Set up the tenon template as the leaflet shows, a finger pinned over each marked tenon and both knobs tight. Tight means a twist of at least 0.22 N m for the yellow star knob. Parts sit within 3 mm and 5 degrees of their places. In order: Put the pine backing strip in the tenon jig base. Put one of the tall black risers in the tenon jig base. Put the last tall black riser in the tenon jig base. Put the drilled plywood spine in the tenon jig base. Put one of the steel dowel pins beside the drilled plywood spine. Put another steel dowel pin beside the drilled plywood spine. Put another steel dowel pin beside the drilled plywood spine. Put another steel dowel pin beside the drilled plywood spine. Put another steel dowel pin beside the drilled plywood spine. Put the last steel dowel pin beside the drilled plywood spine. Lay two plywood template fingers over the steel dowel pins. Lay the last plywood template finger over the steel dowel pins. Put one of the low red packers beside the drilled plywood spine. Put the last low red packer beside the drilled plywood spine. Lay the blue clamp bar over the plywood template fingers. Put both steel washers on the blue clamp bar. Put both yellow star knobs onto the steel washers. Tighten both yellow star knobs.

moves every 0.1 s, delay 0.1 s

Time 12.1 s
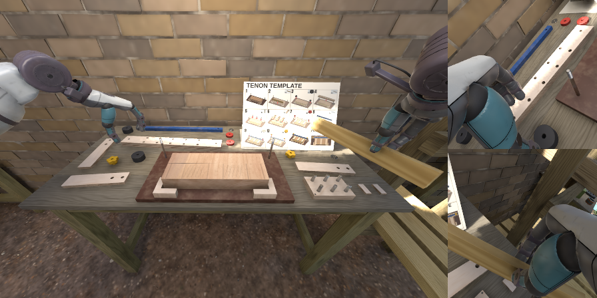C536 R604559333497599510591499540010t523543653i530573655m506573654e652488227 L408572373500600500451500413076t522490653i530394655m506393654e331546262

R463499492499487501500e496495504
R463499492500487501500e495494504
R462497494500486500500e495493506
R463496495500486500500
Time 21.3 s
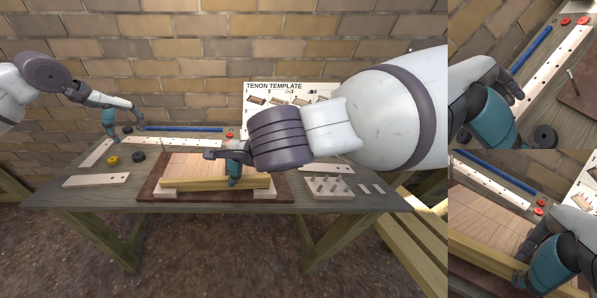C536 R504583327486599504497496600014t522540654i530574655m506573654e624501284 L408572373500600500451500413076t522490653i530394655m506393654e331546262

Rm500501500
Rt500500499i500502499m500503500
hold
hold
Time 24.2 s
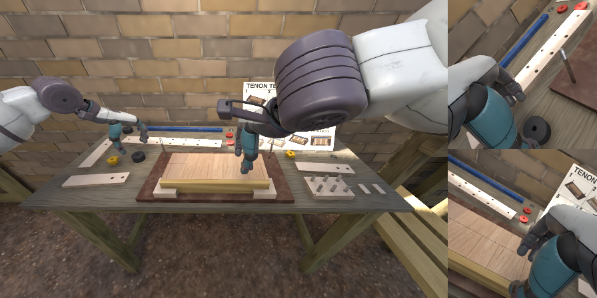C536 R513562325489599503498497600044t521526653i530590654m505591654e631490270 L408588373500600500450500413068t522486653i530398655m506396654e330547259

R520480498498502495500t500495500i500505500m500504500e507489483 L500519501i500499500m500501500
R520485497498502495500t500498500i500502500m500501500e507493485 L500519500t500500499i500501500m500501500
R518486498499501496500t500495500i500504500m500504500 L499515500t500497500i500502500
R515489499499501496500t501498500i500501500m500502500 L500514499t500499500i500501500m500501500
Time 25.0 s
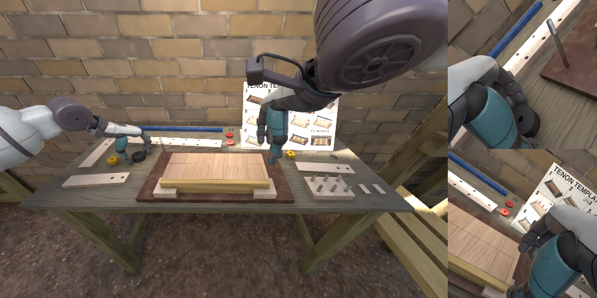C536 R526552324500600500502500600059t522518653i530597654m505598654e636485260 L408599373500600500450500413066t522485653i530399655m506398654e329548258

hold
hold
R500500500 Lt500499500i500502500m500501500
Lt500496500i500505500m500505500
hold
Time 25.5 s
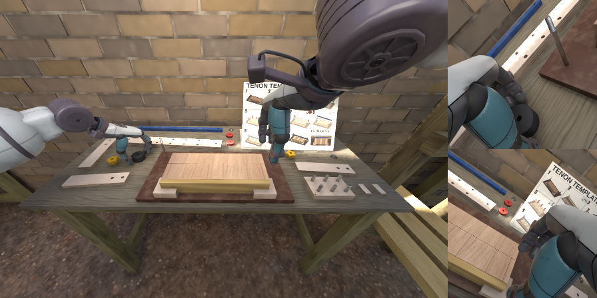C536 R526552324500600500502500600059t522518653i530597654m505598654e636485260 L408600374500600500450500413063t522484653i530401655m506399654e329548258

Lt500496500i500505500m500505500
Lt500496500i500505500m500505500
Lt500496500i500505500m500505500
Lt500496500i500505500m500505500
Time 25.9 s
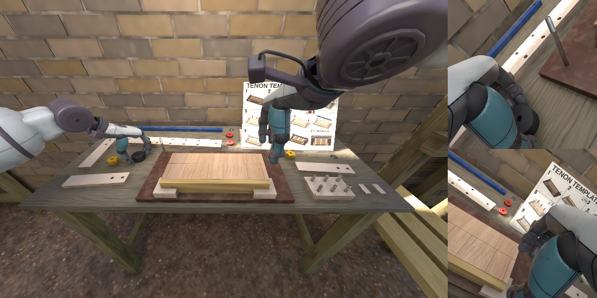C536 R526552324500600500502500600059t522518653i530597654m505598654e636485260 L408600374500600500450500413052t522479653i530407655m506406654e329548258

Lt500496500i500505500m500505500
Lt499496500i500505500m500505500
Lt499496500i500505500m500505500
Lt500501500i500501500m500505500
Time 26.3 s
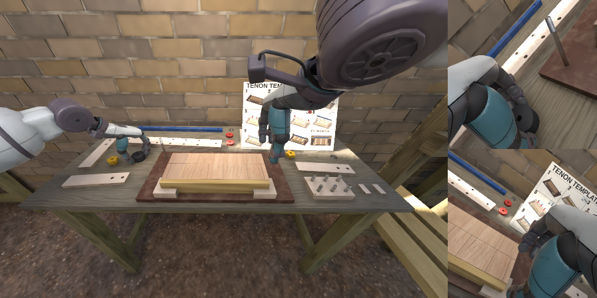C536 R526552324500600500502500600059t522518653i530597654m505598654e636485260 L408600374500600500450500413044t521476654i530412655m506412654e329548258

Lt500495499i500503499m500501500
Lt501484497i500509498m500503499
Lt502473494i500515496m500506498
Lt502472493i500517496m500508497
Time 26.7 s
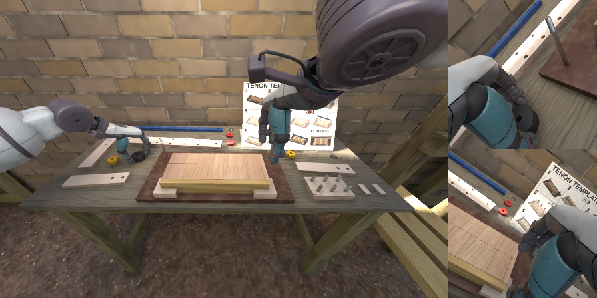C536 R526552324500600500502500600059t522518653i530597654m505598654e636485260 L408600374500600500450500413040t522474653i530413654m506412655e329548258

Lt502472493i499518495m500510497
R501500500
R502499500 Li499518495
R503499500
R504499501500501499500
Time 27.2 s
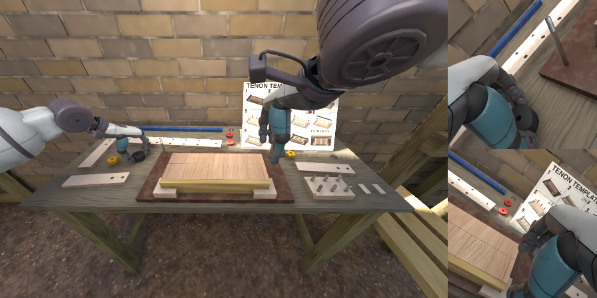C536 R527552324500600500502500600059t522518653i530597654m505598654e636485259 L408600374500600500450500413040t521473653i530414654m506413654e329548258

R506499501
R507498502501501499500
R509498502501502498500e501494493
R510497502501502498500e500491491
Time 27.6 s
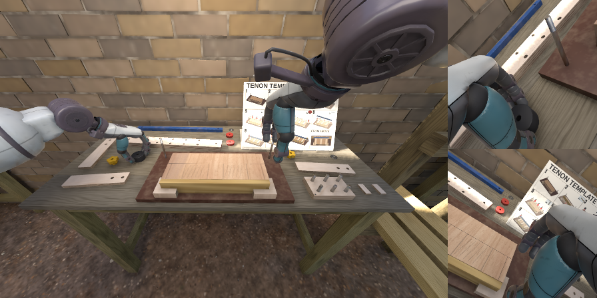C536 R529551324501600501503499600059t522518653i530597654m505598654e637484257 L408600374500600500450500413040t521474653i530414654m506413654e329548258

R511496502501502498500e502492490
R513496502501502498500e503494489
R516496502501503498500e503494488
R517496502501503498500e504493487
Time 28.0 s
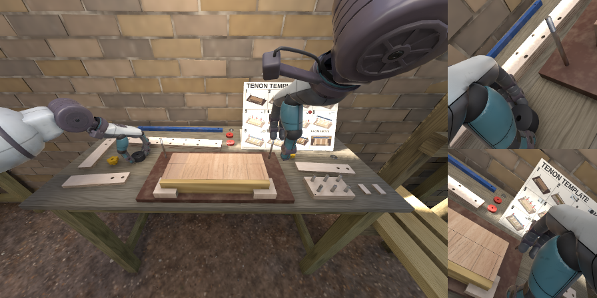C536 R534550325504600502506498600059t522518653i530597654m505598654e638481253 L408600374500600500450500413040t521474653i530414654m506413654e329548258

R519495502501503497500e504492485
R520494502501503497500e504493484
R521494501501504497500e504494483
R522493501501504497500e504493482
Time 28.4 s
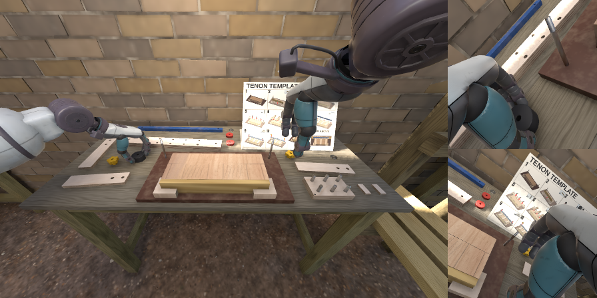C536 R543548326508600503511496599059t522518653i530597654m505598654e640479246 L408600374500600500450500413040t521474653i530414654m506413654e329549258

R523493501501504497500e504493481
R525492501502504497500e505492480
R526492500502504497500e505493478
R527491499501505497500e505494477
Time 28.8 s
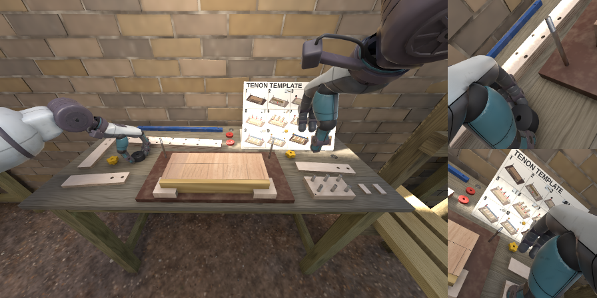C536 R553545326512599505516494598059t522518653i530597654m505598654e642476237 L408600374500600500450500413040t521474653i530414654m506413654e329548258

R528492498501505498500e505496477
R529491498501505498500e506495476
R530491497501505498500e505496475
R530492496501505497500e505497475
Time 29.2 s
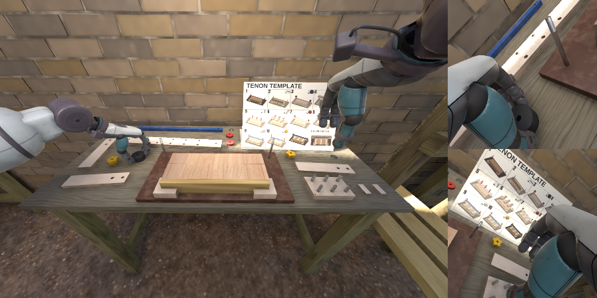C536 R565542326514599505523492597059t522518653i530597654m505598654e645475227 L408600374500600500450500413040t521474653i530414654m506413654e329549258

R530491495501505498500e505499474
R531491494501505498500e506499473
R531492493501506499500e506501473
R531492492501506499500e505502473
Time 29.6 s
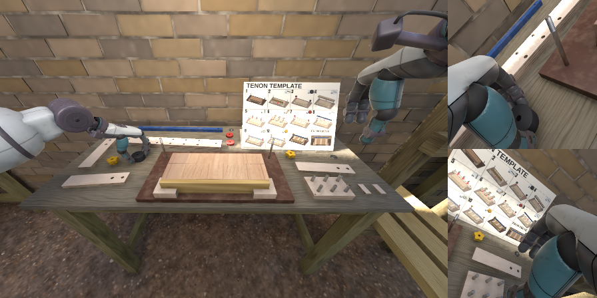C536 R578538323517598505529490595059t522518653i530597654m505598654e647475216 L408600374500600500450500413040t521474653i530414654m506413654e329548258

R531493492501505499500e505503473
R531493491501505499500e506505473
R530494490501505499500e506506473
R530496489501505500500e506508474
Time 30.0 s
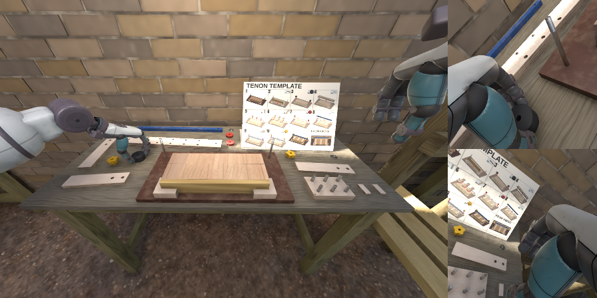C536 R590535320517598506537488592059t522518653i530597654m505598654e650478204 L408600374500600500450500413040t521474653i530414654m506413654e329549258

R529496489501505501500e506509474
R528497489500504501500e505511475
R527499489500504501500e505512476
R525500489500504501500e505514477
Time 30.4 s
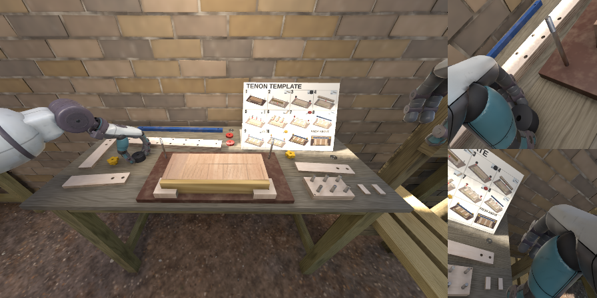C536 R602533315516599506542488590059t522518653i530597654m505598654e653483194 L408600374500600500450500413040t521474653i530414654m506413654e329548258

R524500489500504502500e505514478
R522502489500503502500e506516480
R521502489500503502500e506516481
R520505490500502502500e506518482
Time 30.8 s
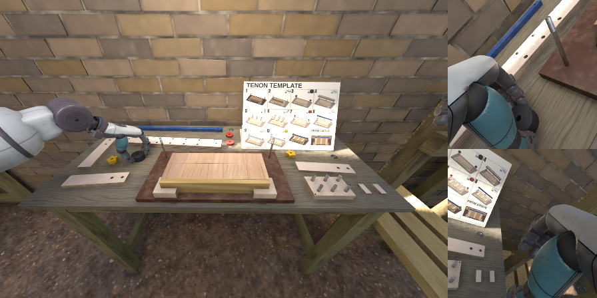C536 R612534310513599506547489588059t522518653i530597654m505598654e655491185 L408599374500600500450500413040t521474653i530414654m506413654e329548258

R518506491500502503500e505519484
R516506492500501503500e505519485
R514507492500501503500e505520488
R512508493500500503500e505520490
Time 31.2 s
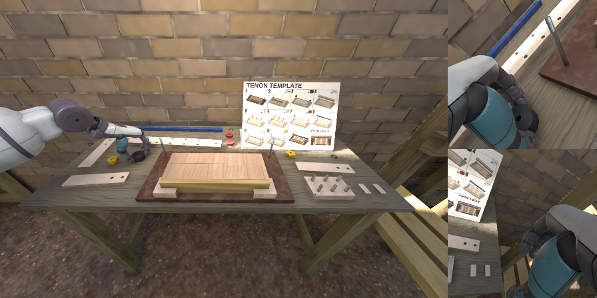C536 R619536306508599506549491587059t522518653i530597654m505598654e658500179 L408599374500600500450500413040t521474653i530414654m506413654e329548258

R510509495500500503500e505521492
R509509496500500503500
R506510497500499503500
R504509498499498503500e505520498
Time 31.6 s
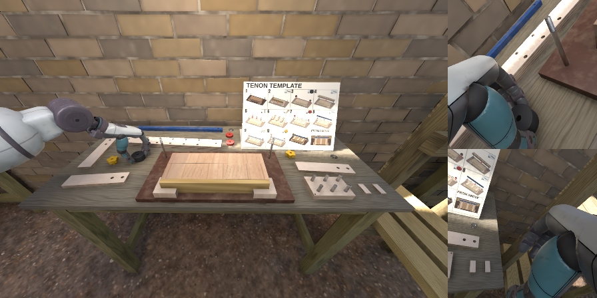C536 R623540304503600506550493587059t522518653i530597654m505598654e660509175 L408599373500600500450500413040t521474653i530414654m506413654e329548258

R503510499499498503500e506522501
R502510501500498503500e506523502
R500510502500497503500e505521503 Lm501510496
R497509502499496503500e505521505
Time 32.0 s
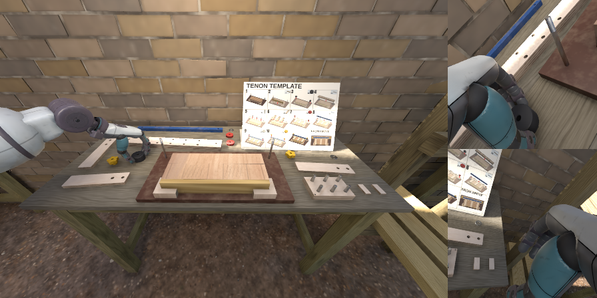C536 R624544304498600506547495588059t522518653i530597654m505598654e662518176 L408600374500600500450500413040t521474653i530414654m506413654e329549258

R496509503499496503500e504520507
R495509505500496502500e504519508
R494508506500496502500e504518510
R493507506500496502500e503516511
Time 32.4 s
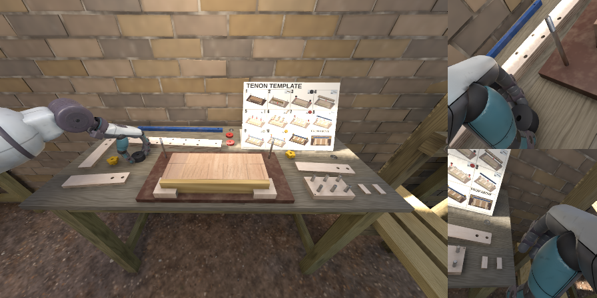C536 R622548306494600505542497591059t522518653i530597654m505598654e664526179 L408600374500600500450500413040t521474653i530414654m506413654e329548258

R492507506499495502500e503515512
R491506507500495501500e503514513
R490504508500495501500e503512513
R490505508500495500500e502511514
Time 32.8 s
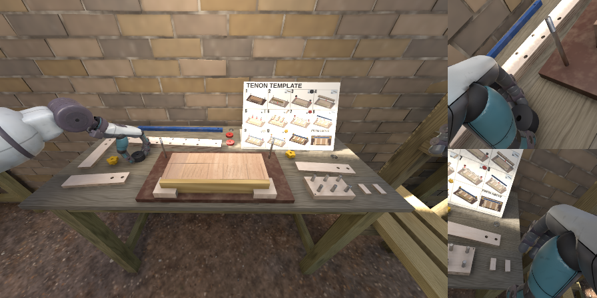C536 R618550309492600504536499593059t522518653i530597654m505598654e665531184 L408600374500600500450500413040t521474653i530414654m506413654e329548258

R489505508500495500500
R489504508500495500500
R489502508500495500500
R489502507499495500500e501505514
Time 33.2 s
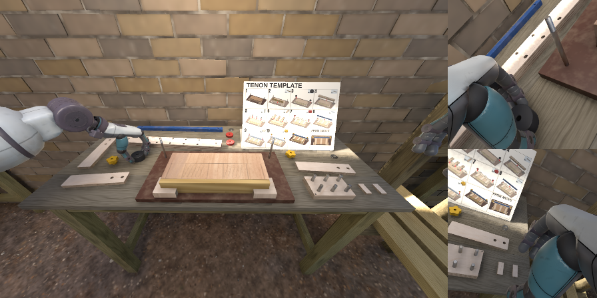C536 R614552312491600504528499596059t522518653i530597654m505598654e666535190 L408599373500600500450500413040t521474653i530414654m506413654e329548258

R488502507499495500500e501502513 Le499496500
R488502507500495499500e501500512 Le499497500
R488501507500494499500e501502514
R487499508500494499500e501501515
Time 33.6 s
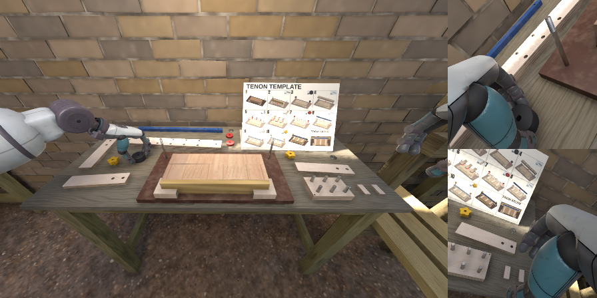C536 R609553315492600502522500598059t522518653i530597654m505598654e666537196 L408600374500600500450500413040t521474653i530414654m506413654e329548258

R489500507500495499500e500500514
R490501506500496499500e501500512
R491500505500496499500e500499511
R491499505500496499500e500498511
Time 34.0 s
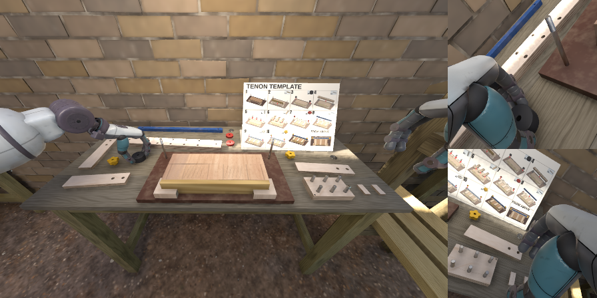C536 R605554318493600501515500599059t522518653i530597654m505598654e666537201 L408600374500600500450500413040t521474653i530414654m506413654e329548258

R491499505500496498500e500497511
R492499505500497498500e500497511
R492499504500497499500e500497510
R493499504500497499500e500498509
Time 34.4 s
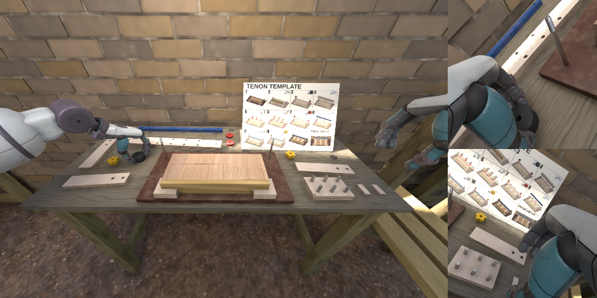C536 R601553320496600501510500600059t522518653i530597654m505598654e666536205 L408600374500600500450500413040t521474653i530414654m506413654e329548258

R494499503500497498500e499497508
R494499503500497498500e500497507
R494499503e500497506
R495499503500498499500e500498506
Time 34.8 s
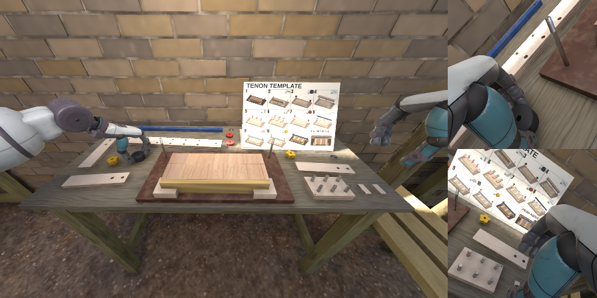C536 R599552321498600500505500600059t522518653i530597654m505598654e666534208 L408600374500600500450500413040t521474653i530414654m506413654e329548258

R496499502500498499500e499497505
R497500501499498499500
R497500501
R498499501500499499500
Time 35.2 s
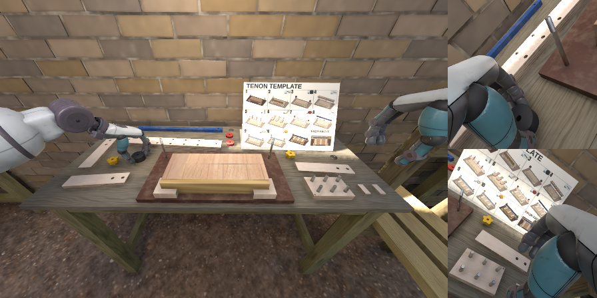C536 R597552322499600500503500600059t522518653i530597654m505598654e666534211 L408600374500600500450500413040t521474653i530414654m506413654e329548258

R498499501
hold
R499500501
hold
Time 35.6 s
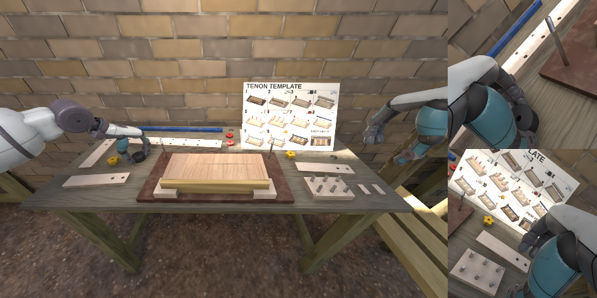C536 R596552322500600500502500600059t522518653i530597654m505598654e666534211 L408600374500600500450500413040t521474653i530414654m506413654e329548258

hold
hold
L500496500
L501492500
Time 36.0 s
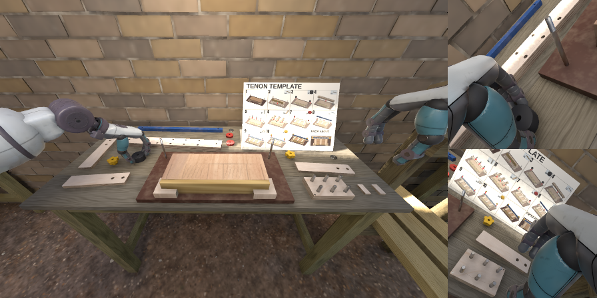C536 R596552322500600500502500600059t522518653i530597654m505598654e666534212 L408600374500600500450500413040t521474653i530414654m506413654e329548258

L501486500
L501480499
L500471499
L501463499500499500500
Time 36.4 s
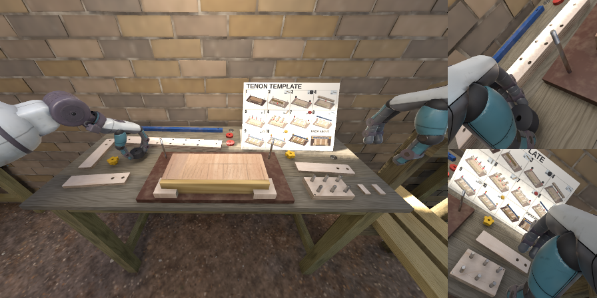C536 R596552322500600500502500600059t522518653i530597654m505598654e666534211 L408592373500600500450500413040t521474653i530414654m506413654e329547258

L506458500
L511458499
L518459498
L523462497500499500500
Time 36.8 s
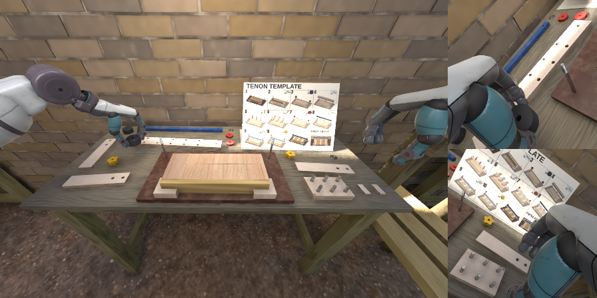C536 R596552322500600500502500600059t522518653i530597654m505598654e666534212 L412574373500600500451500413040t521474653i530414654m506413654e331547263

L529465496
L534469497500499500500t503473494i499517496
L540477497500499500500
L543485497499498500500
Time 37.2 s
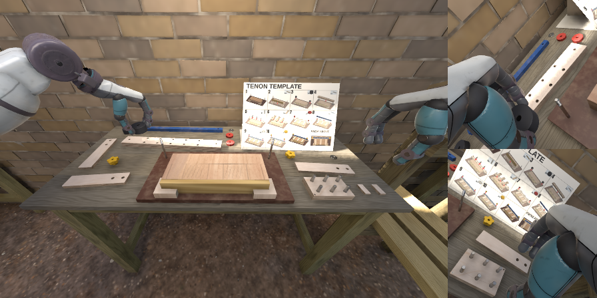C536 R596552322500600500502500600059t522518653i530597654m505598654e666534212 L426562371500600501453501412040t522474653i530414654m506413654e337549274

L544490497500498500500e520505534
Re500498498 L545492498500498500500e521503533
L545493498500498500500
L546493498500498500500
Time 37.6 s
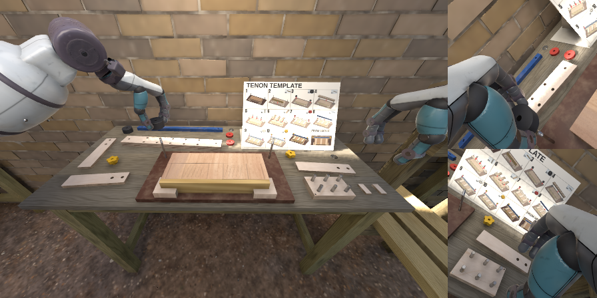C536 R596552322500600500502500600059t522518653i530597654m505598654e666533211 L444558370500600500456500410040t522474653i530414654m506413654e346551288

L546497497500498500500
L546497499500497500500
L545497500500497500500e530500533
L546498500500498500500
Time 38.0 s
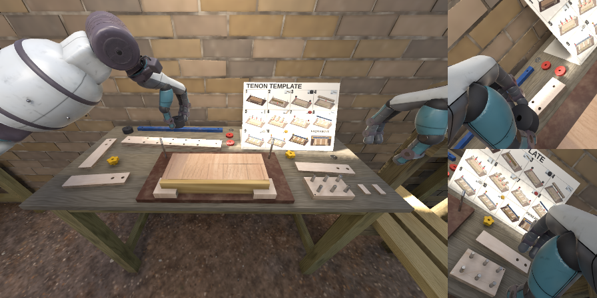C536 R596552322500600500502500600059t522518653i530597654m505598654e666533211 L463556369500600500459500409040t522474653i530414654m506413654e358553302

L546497499501498500500
L546497500501497500500
L546498499500497500500
L547499499500498500500e539497527
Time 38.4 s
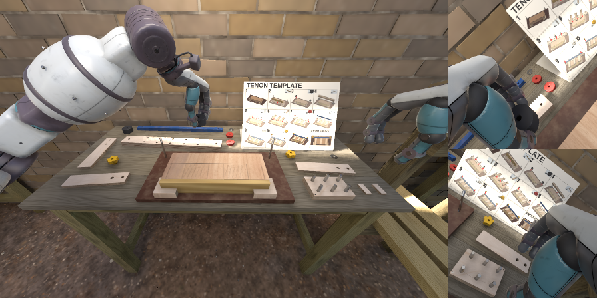C536 R596551322500600500502500600059t522518653i530597654m505598654e666533211 L482555369500600500463500407040t522474653i530414654m506413654e373552315

L547499498500498500500e538496525
L546500498501497500500e538496523
L546501499e540498522
L546500500500498500500e541497520
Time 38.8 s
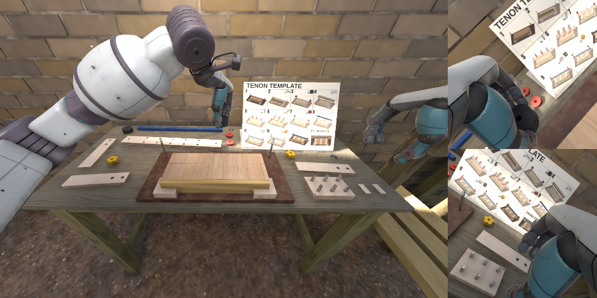C536 R596552322500600500502500600059t522518653i530597654m505598654e666533211 L501555369500600500466500406040t522474653i530414654m506413654e390551325

L546502501500498500500e542497518
L545503501501497500500e541497516
L546504501501497499500e541498515
L546504501
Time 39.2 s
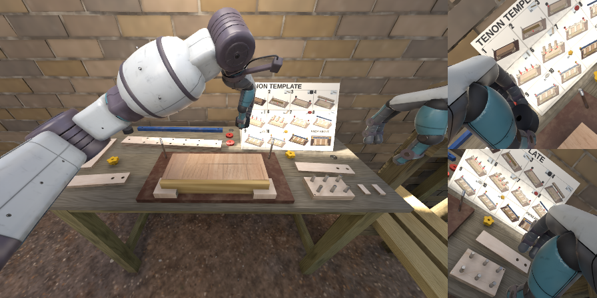C536 R596552322500600500502500600059t522518653i530597654m505598654e666533211 L520557369500600500469500405039t522474653i530414654m506413654e407550332

L543505501500498500500
L539506500500498500500
L534505499501498500500
L529503499e526497504
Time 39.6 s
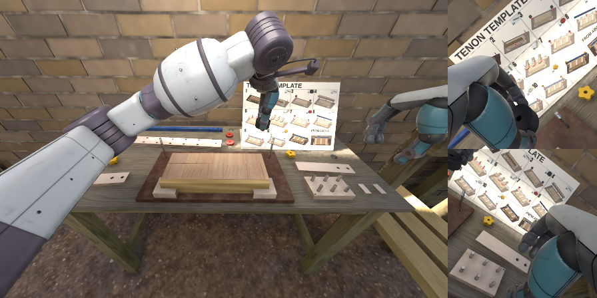C536 R596551322500600500502500600059t522518653i530597654m505598654e666533211 L537559369500600500472500404039t522474653i530414654m506413654e423549335

L523502500501499499500t501473493e520496503
L517502500500499499500
L512503500
L508501501
